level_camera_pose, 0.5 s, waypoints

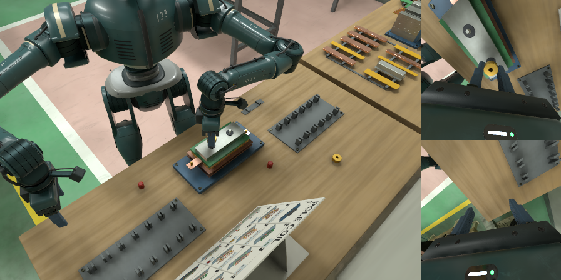R -365 710 359, 0 100 0, 37 0 -93, 78. L 12 737 608, 0 100 0, -7 0 -100, 29. Base. Camera 868, 1 78 63, 100 -1 0
R409677340500600500537500407078 L503684402500600500493500400029 B500500500

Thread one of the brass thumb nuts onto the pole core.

R409678340 L503686402500600500493500400021
